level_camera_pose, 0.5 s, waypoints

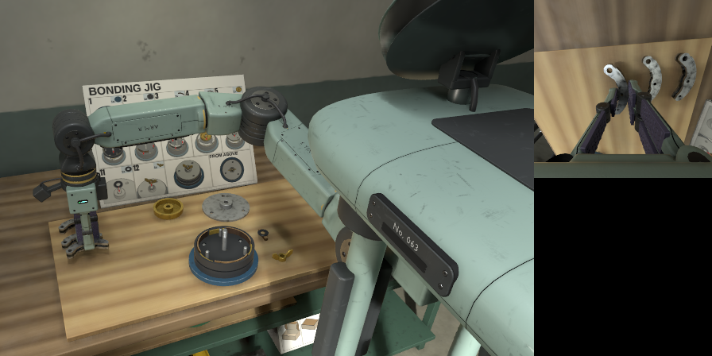R -319 666 800, 0 100 0, -36 0 93, 16. Base. Camera 726, 4 52 85, 100 -8 0
R420666450500600500464500593016 B500500500

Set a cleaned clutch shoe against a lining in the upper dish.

R450657452500600500421500561000
